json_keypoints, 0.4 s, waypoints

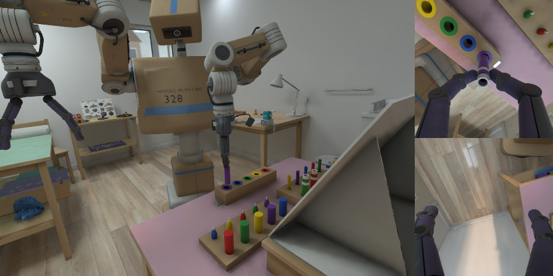R 397 -404 268, 0 0 -100, 0 100 0, 126, tips 0 -74 146, 0 74 147. L 378 47 131, -1 1 -100, 91 -41 -1, 13, tips 0 14 146, 0 -16 147. Base. Camera 940 -156 364, -94 25 -25, 27 96 -6
{"right": {"points": [397.7, -404.4, 388.2, 397.4, -477.2, 268.0, 397.4, -331.1, 268.4], "thumb": [0.0, -74.4, 146.1], "index": [0.0, 73.6, 146.7]}, "left": {"points": [379.0, 45.7, 250.8, 393.5, 39.7, 130.6, 363.1, 53.6, 130.9], "thumb": [0.0, 14.3, 146.2], "index": [0.0, -15.6, 146.6]}, "base": [0.0, 0.0, 0.000]}

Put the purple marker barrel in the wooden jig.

{"right": {"points": [397.9, -403.9, 388.3, 397.6, -476.6, 268.1, 397.5, -330.5, 268.5]}, "left": {"points": [378.1, 43.3, 249.9, 387.0, 39.2, 129.8, 368.4, 47.7, 129.9], "thumb": [0.0, 8.8, 144.1], "index": [0.0, -7.5, 143.6]}, "base": [0.0, -0.1, 0.000]}
